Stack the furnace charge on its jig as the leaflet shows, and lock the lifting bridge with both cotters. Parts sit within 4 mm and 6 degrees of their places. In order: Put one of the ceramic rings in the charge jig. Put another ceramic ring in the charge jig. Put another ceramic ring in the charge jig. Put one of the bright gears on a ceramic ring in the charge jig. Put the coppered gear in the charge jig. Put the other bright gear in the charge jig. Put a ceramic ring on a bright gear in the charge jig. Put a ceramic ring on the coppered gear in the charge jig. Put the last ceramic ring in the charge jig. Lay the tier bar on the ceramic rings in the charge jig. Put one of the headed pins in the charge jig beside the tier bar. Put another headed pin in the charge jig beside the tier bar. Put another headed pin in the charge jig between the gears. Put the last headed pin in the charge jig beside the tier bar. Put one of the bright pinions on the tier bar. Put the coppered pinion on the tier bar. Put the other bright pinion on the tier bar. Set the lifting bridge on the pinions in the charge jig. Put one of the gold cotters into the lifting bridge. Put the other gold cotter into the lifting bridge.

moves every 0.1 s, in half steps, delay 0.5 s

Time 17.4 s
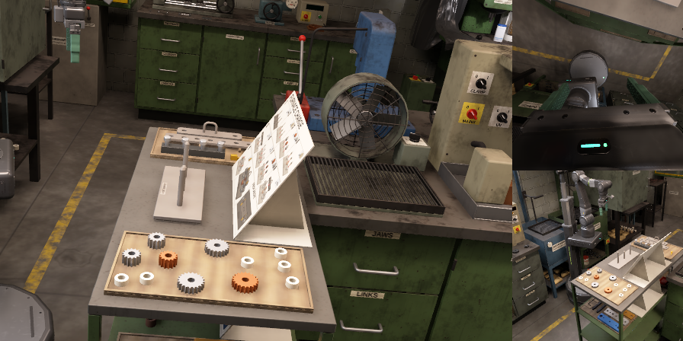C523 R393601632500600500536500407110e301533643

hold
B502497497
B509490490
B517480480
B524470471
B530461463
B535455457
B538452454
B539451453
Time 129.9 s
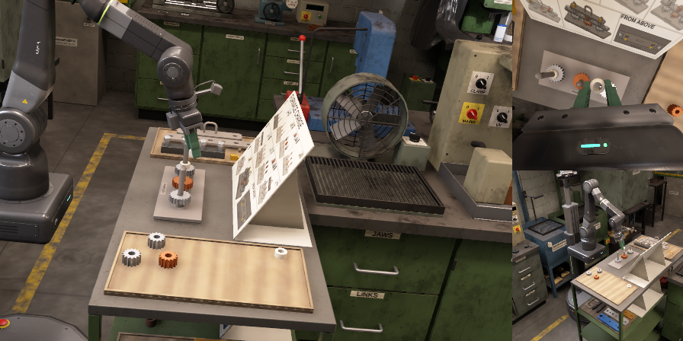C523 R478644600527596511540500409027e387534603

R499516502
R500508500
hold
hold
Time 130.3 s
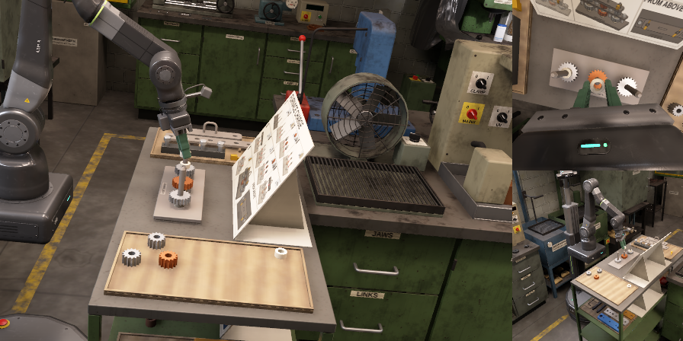C523 R473651607527596510536500407027e387534605

hold
hold
hold
R499500497
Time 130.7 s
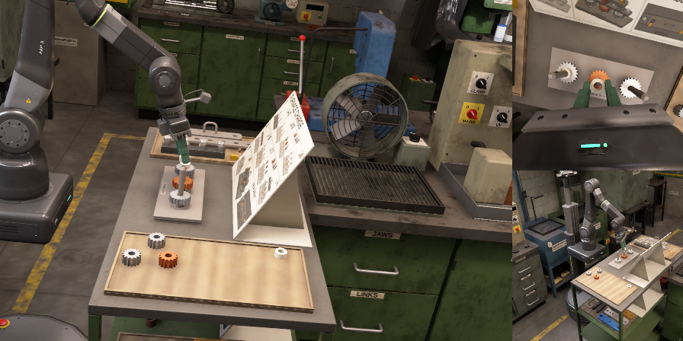C523 R473653608527596510536500407027e388534605

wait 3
R501502498
R501504498
R501506498
R501508498
R501510498
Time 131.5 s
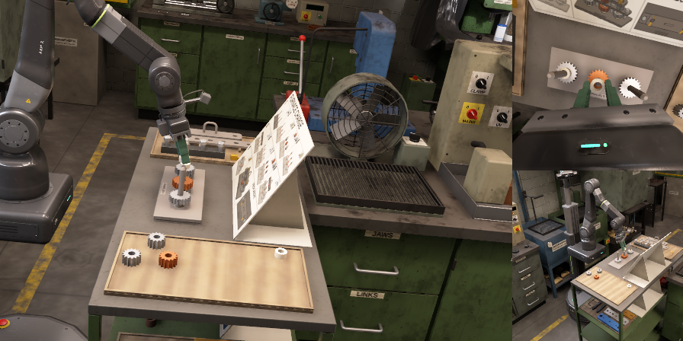C523 R473653607527596510536500407027e389534605

R501512498
R498514499
R498516499
R498518499
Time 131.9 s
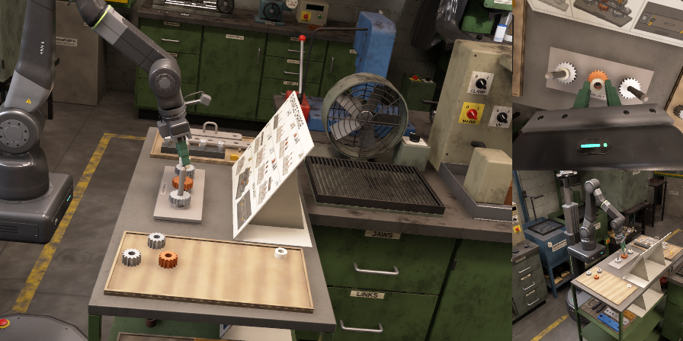C523 R474655607527596510536500407027e390535605

R499524497
R498528499
R498528499
R498526499
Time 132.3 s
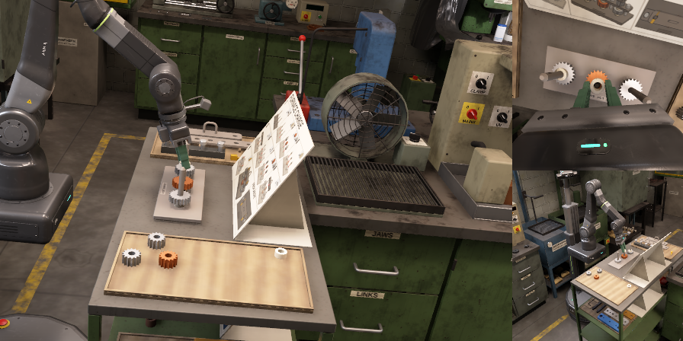C523 R473658607527596510536500407027e393535606

R498520499
R501512498
R499506497
R499502497
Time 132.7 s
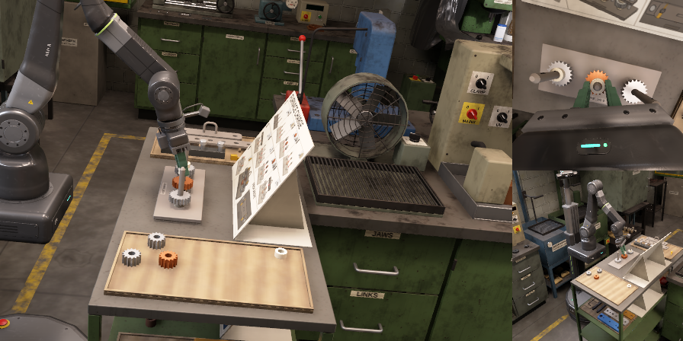C523 R473664607527596510536500407027e397536607

hold
hold
R498500499500500500515
R498500499500500500514
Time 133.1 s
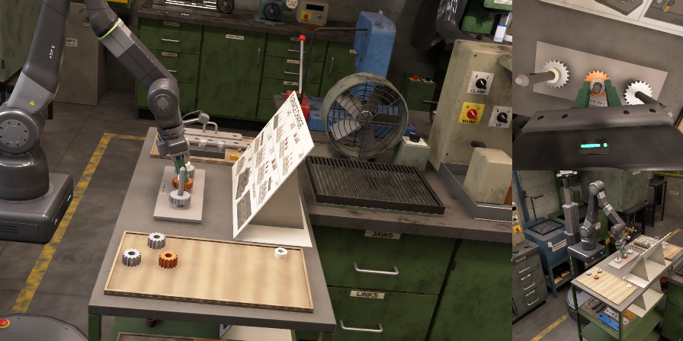C523 R473667607527596511536500407027e400537607

hold
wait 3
R500496500
R500488500
R500476500
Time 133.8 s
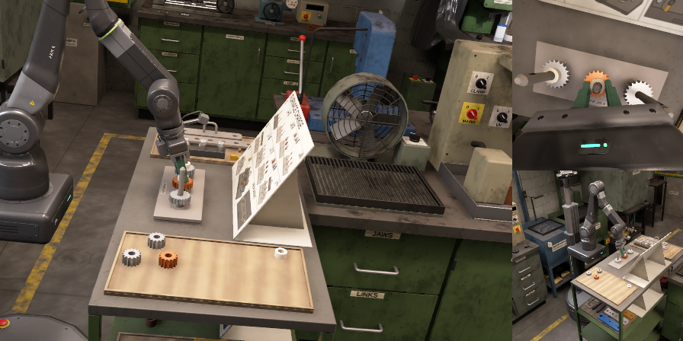C523 R473667607527596511536500407041e400537607

R500464500
R500454500
R497444501
R501438498
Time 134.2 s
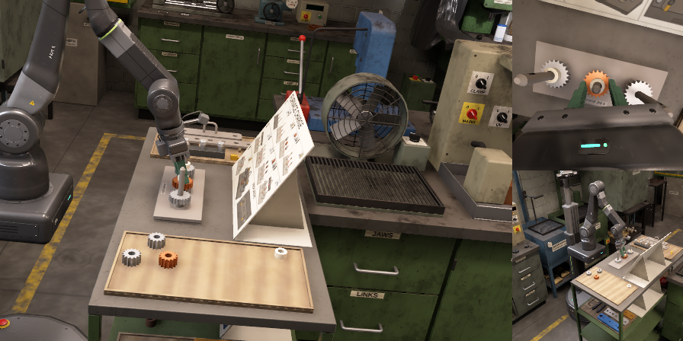C523 R473666607527596511536500407041e400537607

R505438491
R507444488
R507454486
R509466488
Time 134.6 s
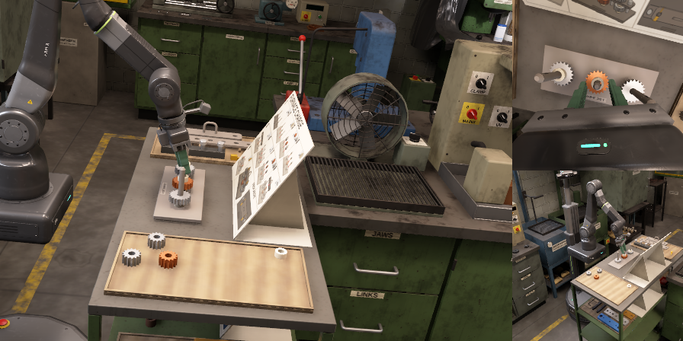C523 R474657607527596511536500407041e391535605

R508480490
R505490493
R503496497
hold
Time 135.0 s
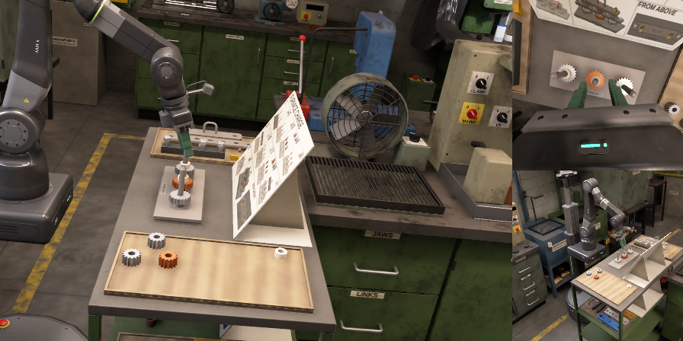C523 R475644604527596511536500407041e384533604

hold
hold
R503500492500498500500
R508500484500494500500
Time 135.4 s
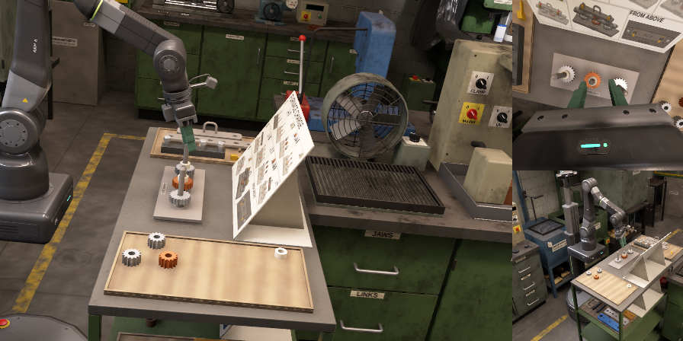C523 R476641603527596511536500407041e383533603

R517500470501490498500
R525500456501486498500
R534500438500482500500
R541502424500478500500
R547502419501476498500
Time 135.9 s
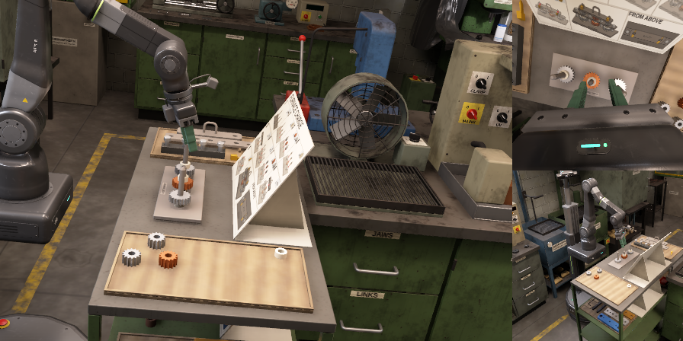C523 R477642601527596511538500407041e385534603

R549504420501476498500
R553510421499476497500
R556514423499476497500
R558518425501476498500
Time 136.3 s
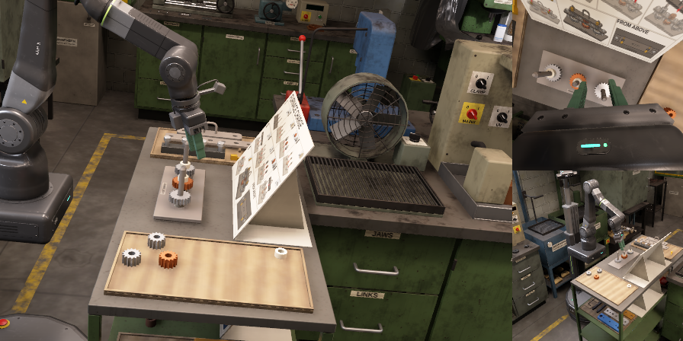C523 R485642588526595515550501413041e394535600

R557518427501478498500
R557518427501478498500
R558518430501478496500
R558522436501480496500
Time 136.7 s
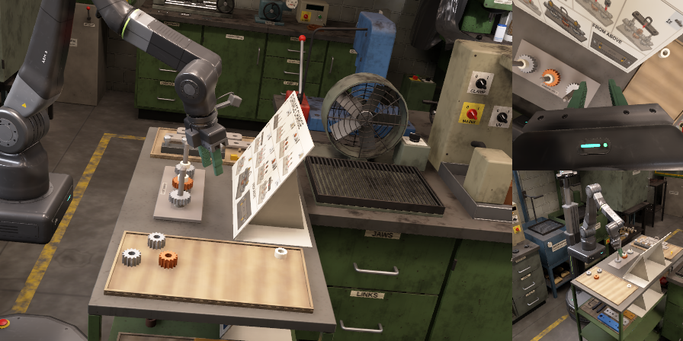C523 R497644571523595520565500424041e409541592

R559524445501482498500
R564528453501484498500
R569532464501486498500
R570538479501490498500
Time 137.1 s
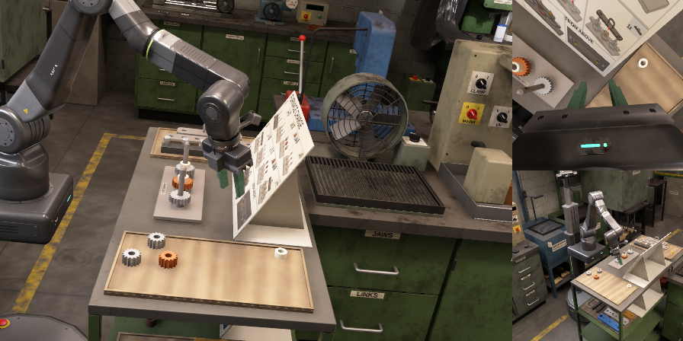C523 R510648555520594526578500437041e425551581

R567544493500494500500
R556544499498496499500
R542540503499496497500
R523530502
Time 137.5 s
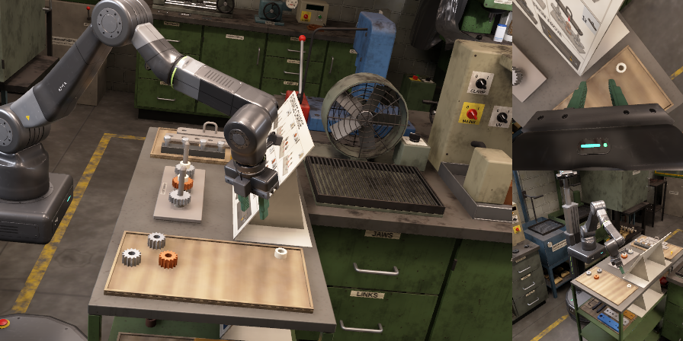C523 R524655544518594529585500447041e439565572

R510522502
R501512503
R497508503
hold
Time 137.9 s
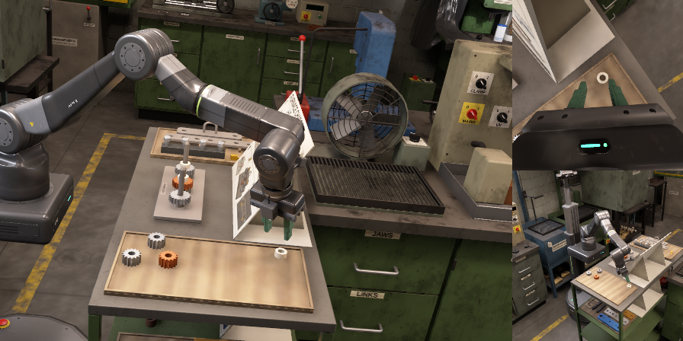C523 R537665542516594530587500451041e450578570

hold
hold
hold
hold
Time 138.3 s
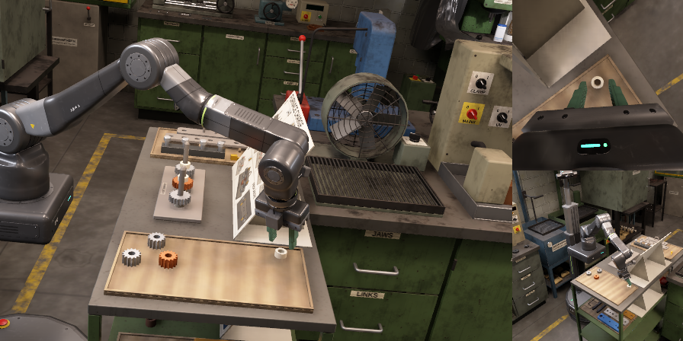C523 R538669542517594530587500451041e452581570

R499496504
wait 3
R496502500
R496508500
R497514501
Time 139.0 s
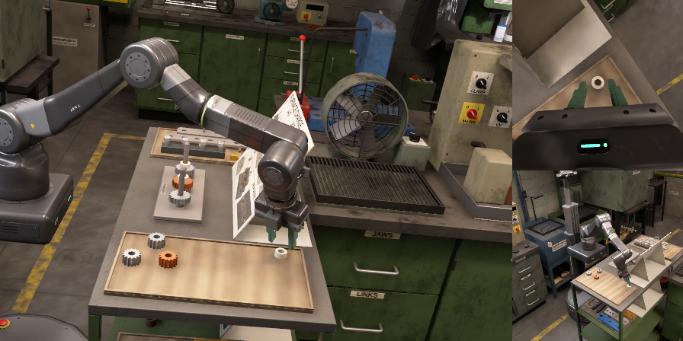C523 R538669543517594530587500451041e452581570

R497520503
R496522505
R496520505
R499512504
R499506502
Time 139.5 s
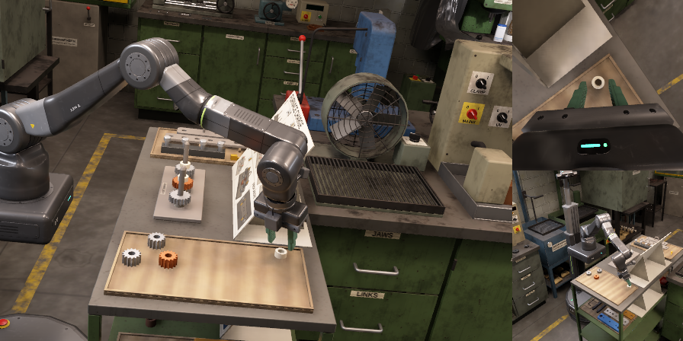C523 R538670542517594530587500451041e452581569

hold
hold
R499498502500500500478
hold
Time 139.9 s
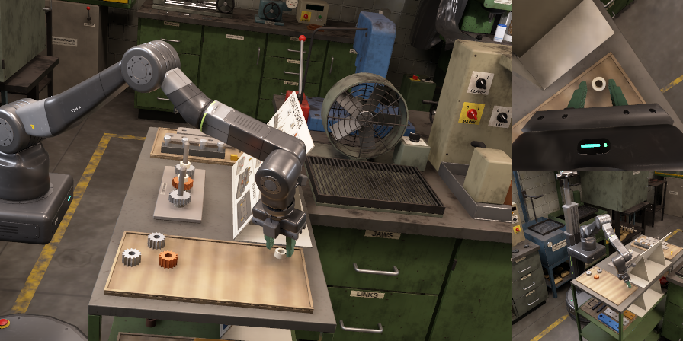C523 R538675543517594530587500451041e453583569

hold
R497496501
hold
hold
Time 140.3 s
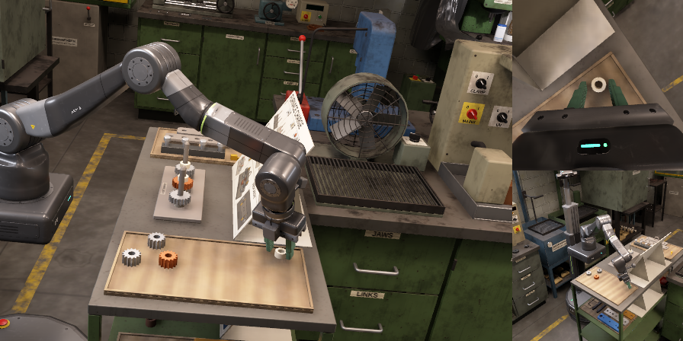C523 R538675543517594530587500451041e453583569

hold
hold
R497492503
R497486503
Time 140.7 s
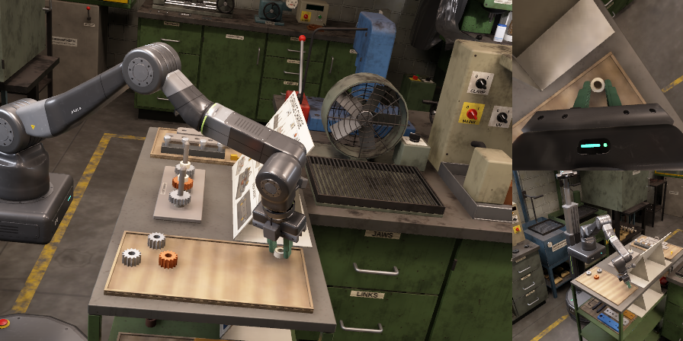C523 R538675543517594530587500451027e453583569

R497476503
R495468502
R483458505500504500500
R468452505500510500500
R451450505500514500500
R438452507500516500500
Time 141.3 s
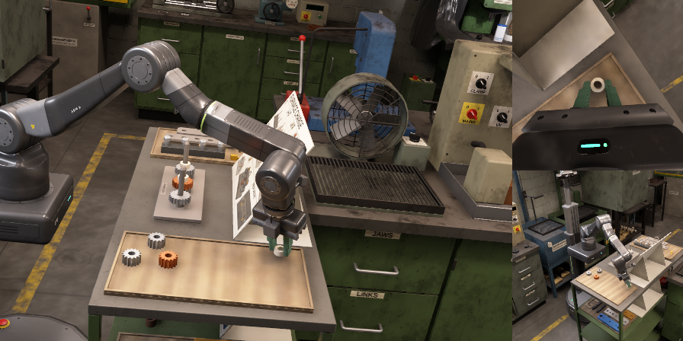C523 R538673543517594530587500451027e453582570

R429454514500520500500
R424456521499524502500
R424460532499526502500
R428464539500524500500
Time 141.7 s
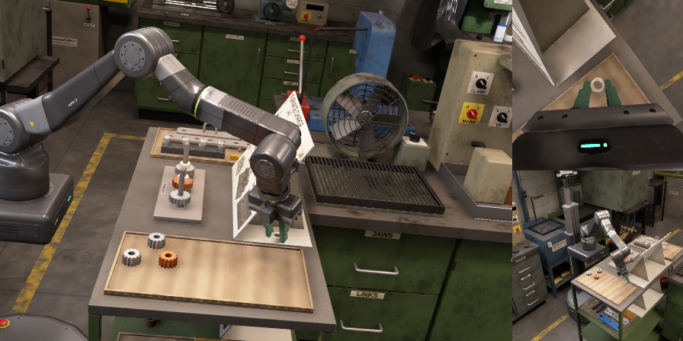C523 R532663544519594529584500445027e446572571

R433464550500524500500
R435464555499526502500
R435466559499526502500
R437468560502524501500
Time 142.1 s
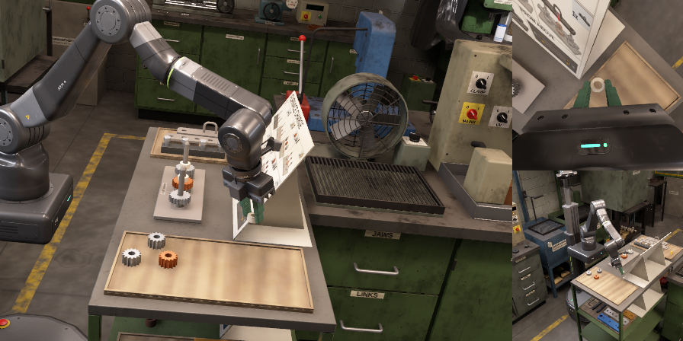C523 R516654548524594525573500432027e431556577

R437470562502524501500
R434472563500524500500
R434476563500524500500
R435480561500524500500
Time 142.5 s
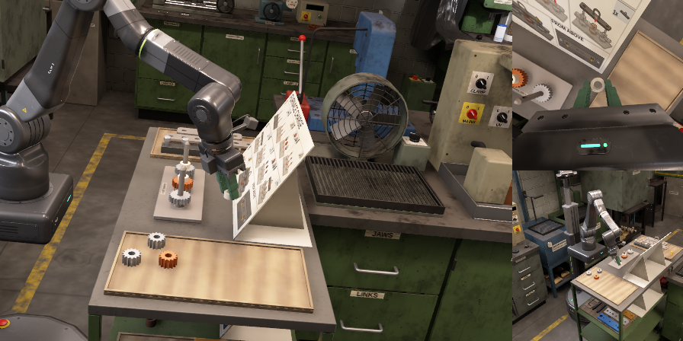C523 R502647559528594519558499419027e414544586

R442488558500522500500
R451496552500518500500
R459504540502514501500
R469512527502510501500
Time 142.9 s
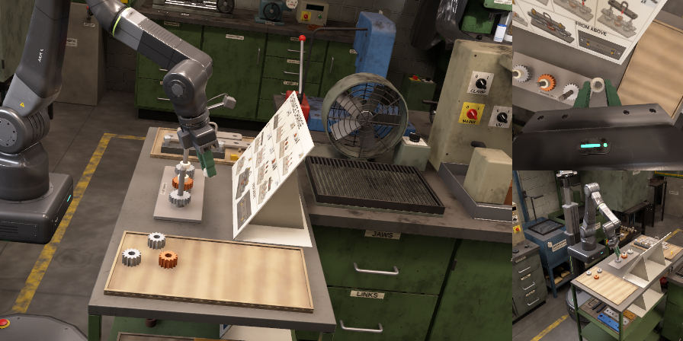C523 R488641573531594514542500409027e396536595

R482516515500506500500
R493516508
R497512503
R497510501
